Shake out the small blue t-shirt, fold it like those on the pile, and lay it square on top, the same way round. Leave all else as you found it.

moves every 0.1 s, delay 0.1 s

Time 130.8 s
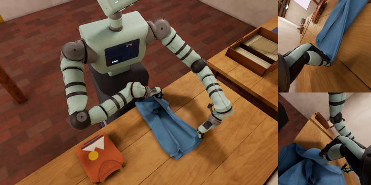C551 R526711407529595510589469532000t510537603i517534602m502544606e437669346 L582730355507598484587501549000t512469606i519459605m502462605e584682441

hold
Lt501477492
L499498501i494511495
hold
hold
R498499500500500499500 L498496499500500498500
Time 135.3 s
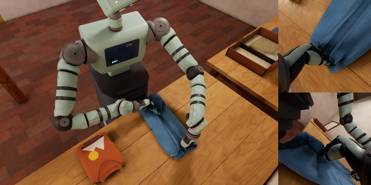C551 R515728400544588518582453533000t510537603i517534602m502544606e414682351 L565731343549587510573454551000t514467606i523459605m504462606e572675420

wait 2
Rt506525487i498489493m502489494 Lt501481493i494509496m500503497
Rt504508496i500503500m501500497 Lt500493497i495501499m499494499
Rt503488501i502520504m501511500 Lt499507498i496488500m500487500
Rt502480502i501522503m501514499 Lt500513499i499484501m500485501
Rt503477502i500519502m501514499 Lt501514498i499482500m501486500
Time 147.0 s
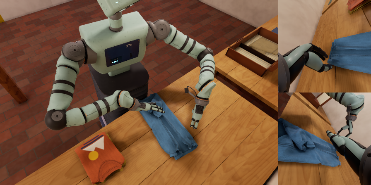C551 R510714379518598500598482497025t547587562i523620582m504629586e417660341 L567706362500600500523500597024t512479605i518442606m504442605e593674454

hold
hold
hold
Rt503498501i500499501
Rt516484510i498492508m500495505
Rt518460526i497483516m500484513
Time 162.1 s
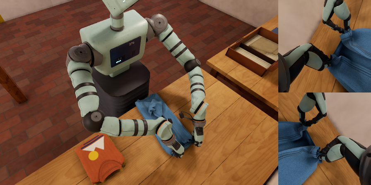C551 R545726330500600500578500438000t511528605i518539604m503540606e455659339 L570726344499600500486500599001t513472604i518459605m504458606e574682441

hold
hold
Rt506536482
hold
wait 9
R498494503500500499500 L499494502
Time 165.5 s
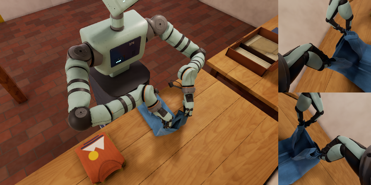C551 R532699355512599490578484439000t511528605i518538604m503539606e446647334 L558699370502599485486516598001t513472604i518459605m504458606e586681463

hold
hold
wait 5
B493500500
B480501500
B465501500
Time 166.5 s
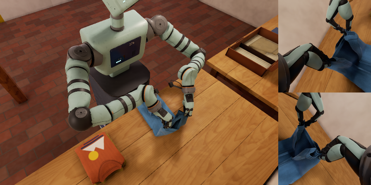C551 R532700356512599491578485439000t511528605i518538604m503539606e445647335 L557700370502599485486515598001t513472604i518459605m504458606e585681464

R495494506499500499500 B454502500
B448502500
R499498502 B448502500
B456501500
B468501500
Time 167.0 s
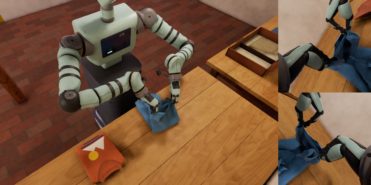C551 R516698377513599490578483439000t511528605i518538604m503539606e431647355 L542698392503599484487516598001t513472604i518459605m504458606e571681484

B484501500
hold
hold
hold
hold
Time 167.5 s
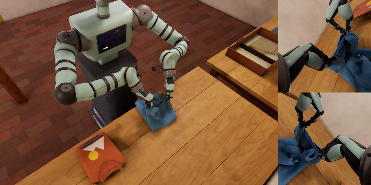C551 R513700383512599491578484439000t511528605i518538604m503539606e426647362 L538700397502599485486515598001t513472604i518459605m504458606e566681490

hold
hold
hold
hold
hold
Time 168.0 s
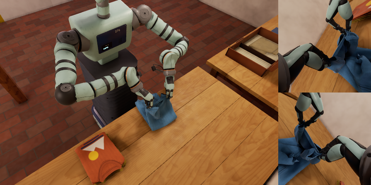C551 R512699383513599490578484439000t511528605i518538604m503539606e426647362 L538699398502599485487515598001t513472604i518459605m504458606e566681490

hold
hold
hold
hold
hold
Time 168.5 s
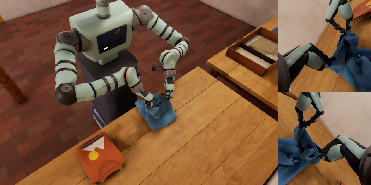C551 R512699383513599490578484439000t511528605i518538604m503539606e426647362 L538699398502599485487515598001t513472604i518459605m504458606e566681490

hold
hold
R498500504 L498500504
R496501508499500499500 L496501508499500500500
R494503512498500498500 L495503512498500500500
R492505515498500498500 L494505516497500499500
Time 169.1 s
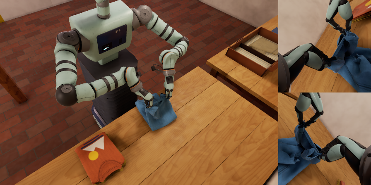C551 R511700385514598489577483439000t511528605i518538604m503539606e426648362 L537700400502599484486516598001t513472604i518459605m504458606e566682492

R491507518498500498500 L492507519497500499500
R490509519498500497500 L491509520497500500500
R490511518498500497500 L491511519496500500500
R490512518498500498500 L491512518496500499500
R490514517497500497500e505517505 L492513517496500499500
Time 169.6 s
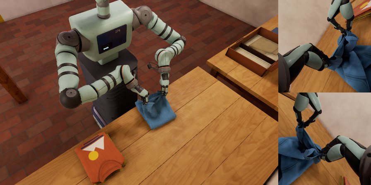C551 R507705394518597486577477440000t511528605i518538604m503539606e427655363 L533705409503597478487522597001t513472604i518459605m504458606e565688503

R491514516497500496500 L492514516496500499500
R491516515497500497500 L491516516496501500500
R491517515497500497500 L491517515495501500500
R491517514497500496500 L492517514495500499500
R491518514497500496500e500521508 L492518513495500499500
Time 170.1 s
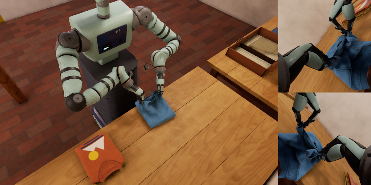C551 R502715403525595480575468441000t511528605i518538604m503539606e429666366 L528715418504595469488531594000t513472604i518459605m504458606e559694516

R492519512497500496500e500519509 L492519512495500499500
R493518511497500496500e499519509 L493519512495500499500
R493517510497500497500e499517508 L494517511496500499500
R494515509498500497500e499515507 L495515509496500500500
R496511506498500497500e499510506 L496511506497500500500
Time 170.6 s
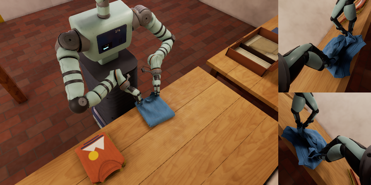C551 R499725409531592475572460443000t511529605i518538604m503539606e428678371 L525725423505592461488540591000t513472604i518459605m504458606e551700528

R497507504 L497507504498500500500
R498503502 L499503502
Lm501513492
R499499500
hold
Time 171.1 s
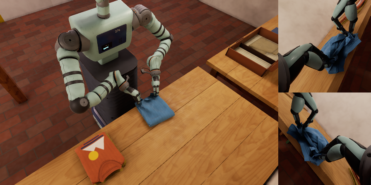C551 R498728410533591474571458444000t511529605i518538604m503539606e428681373 L524728425505591458488542590000t512472604i518459605m503458606e548701532

hold
Li497522488
L499499501
R498499500
Lt505467484
hold
Lm502514493
hold
Li497522487m502514492
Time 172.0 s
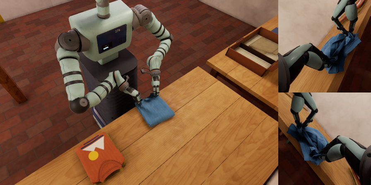C551 R498728410533591474571458444000t511529605i518538604m503539606e427681373 L524728425505591458488542590000t512472604i518459605m503458607e548701532

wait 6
Rm502488493 Lt504467484
Rt505528487i498486492m501493495 Lt503473489i498516492m501509494
Rt503511495i500503499m501506499 Lt501490496i499500498m500495498
Rt502495499i500516501m500515500 Lt500505500i500487501m499487499
Rt502491499i500517501m501515500 Lt500509500i500484500m499490498
Rt502489500i500518500m502516499 Lt500512501i500484499m499487499
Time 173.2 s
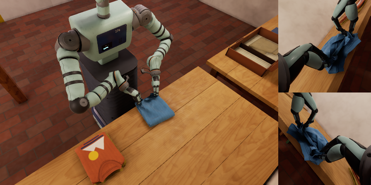C551 R498728410533591474571458444002t512530604i518543604m502545605e427681373 L524728425505591458488542590003t513470604i517455605m504453606e548701532

Rt500493501i500510500m501508500 Lt500507501i500491500m500493500
Ri500503500m501503500 Lt500502500i500498500
Rt500500501
Rt500501500m500499500
Lm500501500
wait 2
R499499501 L499499501501500500500
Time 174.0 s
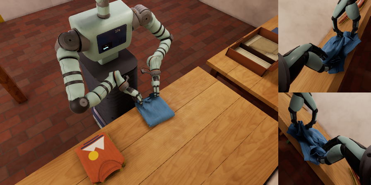C551 R498728410533591474571458444025t513521605i518558605m504558605e427681373 L524728425505591458488542590024t513479604i518442605m504442605e548701532

R499499502501500501500 L498499502502500500500
R498500504502500503500 L497500503503500500500
R497501505503500504500 L497501504504500500500
R497501506503500504500 L496501506505499500500
R496500508504500504500 L495501507507499500500
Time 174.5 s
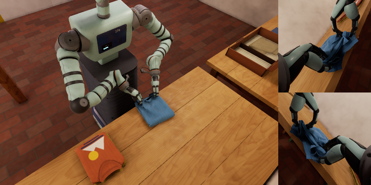C551 R497729411529593477573463443025t513521605i518558605m504558605e427682373 L524729426505593463488537592024t513479604i518442605m504443605e549701532

R494501510505500506500 L494501509508500501500
R493502512505500507500e503503502 L492500511508500501500
R493500513505500507500e504503503 L492500512509500501500
R494496512505500506500e502503503 L492497511509500501500
R495487509506500506500e502500501 L494487509508500501500
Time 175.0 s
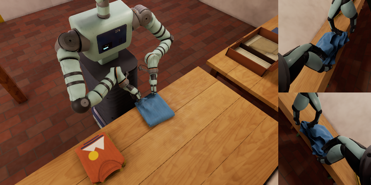C551 R494730418518597486577477440025t513521605i518558605m504558605e428684375 L520730432504597478486522597024t513479604i518442605m504443605e549701530

R496477506505500506500e503497498 L496477506508500501500
R500474500504500506500e504491496 L499473499508500501500
R504474493504501506500e505485493 L502473493507500501500
R506475488504501505500e504480489 L506475488507500501500
R508477486504500505500 L508477485507500500500
